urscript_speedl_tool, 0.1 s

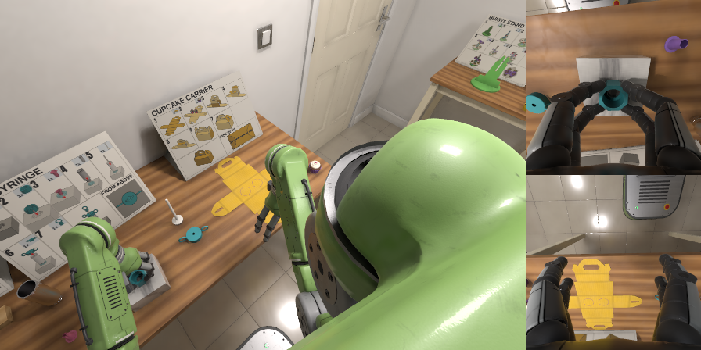R 52 668 358, 0 100 0, -74 0 -67, 126, tips 18 -74 147, 18 74 147, -18 74 147, -18 -74 147. L -357 738 210, 0 100 0, -82 0 -58, 20, tips 19 18 146, 18 -18 146, -18 -19 146, -18 19 146. Base. Camera 820, 0 79 62, 100 0 0

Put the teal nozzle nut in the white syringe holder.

speedl(in_tool([0.000, 0.000, 0.000, 0.00, 0.00, 0.00]), a=5) # right
rq_move(0) # right
set_thumb([0.000, 0.000, 0.000]) # right
set_index([0.000, 0.000, 0.000]) # right
set_middle([0.000, 0.000, 0.000]) # right
set_ring([0.000, 0.000, 0.000]) # right
speedl(in_tool([0.002, -0.003, 0.028, 0.00, 0.00, 0.00]), a=5) # left
rq_move(244) # left
set_thumb([0.000, 0.000, 0.000]) # left
set_index([0.000, 0.000, 0.000]) # left
set_middle([0.000, 0.000, 0.000]) # left
set_ring([0.000, 0.000, 0.000]) # left
set_base([0.000, 0.000, 0.00])
